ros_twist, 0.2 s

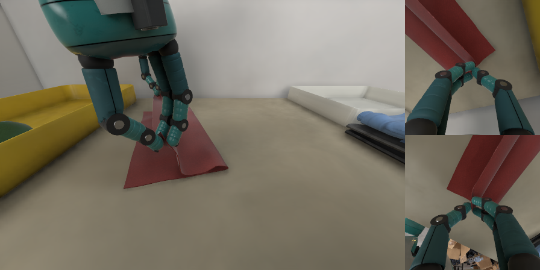R 341 51 69, 12 -11 -99, 76 -63 16, 0, tips 0 -10 147, 12 7 148, -12 7 149. L 605 125 71, -8 -13 -99, 52 84 -16, 0, tips 0 6 146, 12 -4 148, -12 -6 147. Base. Head 0 29. Camera 186 0 152, 88 0 -48, 0 -100 0

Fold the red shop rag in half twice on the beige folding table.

right_twist: {linear: {x: -0.006, y: 0.037, z: -0.035}, angular: {x: -0.17, y: -0.22, z: 0.00}}
right_gripper: {position: 0.000}
right_thumb: {thumb_x: 0.000, thumb_y: 0.000, thumb_z: 0.000}
right_index: {index_x: 0.000, index_y: 0.000, index_z: 0.000}
right_middle: {middle_x: 0.000, middle_y: 0.000, middle_z: 0.000}
left_twist: {linear: {x: -0.011, y: 0.033, z: -0.040}, angular: {x: -0.21, y: 0.14, z: 0.00}}
left_gripper: {position: 0.000}
left_thumb: {thumb_x: 0.000, thumb_y: 0.000, thumb_z: 0.000}
left_index: {index_x: 0.000, index_y: 0.000, index_z: 0.000}
left_middle: {middle_x: 0.000, middle_y: 0.000, middle_z: 0.000}
cmd_vel: {linear: {x: 0.000, y: 0.000}, angular: {z: 0.00}}
head: {pan: 0.00, tilt: 0.00}
